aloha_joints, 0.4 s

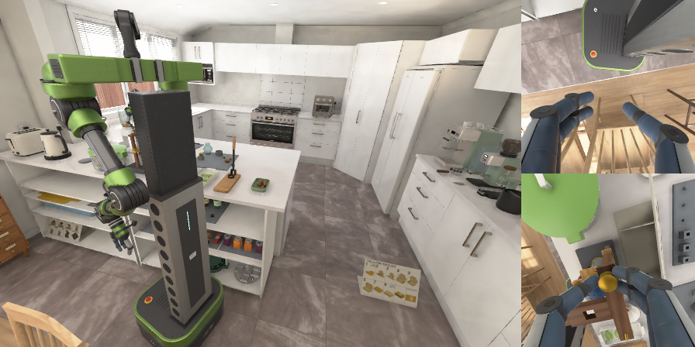R joints 17 74 24 39 -110 77, 759 -364 1229, 0 0 -100, 10 -100 0, 18, tips 0 -20 145, 12 14 146, -12 16 147. L joints -4 -51 116 3 -105 4, 37 219 841, 0 0 -100, -100 0 0, 40, tips 0 29 145, 12 -28 146, -12 -28 146. Torso joints 767. Base. Camera -915 584 1675, 44 -78 -44, -86 -51 4
[-0.077, -0.890, 2.021, 0.050, -1.828, 0.076, 0.31, 0.000, 0.029, 0.145, 0.012, -0.028, 0.146, -0.012, -0.028, 0.146, 0.302, 1.297, 0.411, 0.684, -1.927, 1.347, 0.14, 0.000, -0.020, 0.145, 0.012, 0.014, 0.146, -0.012, 0.016, 0.147, 0.767, 0.000, 0.000, 0.000]

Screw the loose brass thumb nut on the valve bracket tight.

[-0.077, -0.889, 2.021, 0.051, -1.828, 0.076, 0.32, 0.000, 0.029, 0.145, 0.012, -0.027, 0.147, -0.012, -0.027, 0.147, 0.301, 1.310, 0.374, 0.678, -1.909, 1.328, 0.01, 0.000, 0.007, 0.131, 0.012, -0.008, 0.136, -0.012, -0.008, 0.135, 0.767, 0.000, 0.000, 0.000]
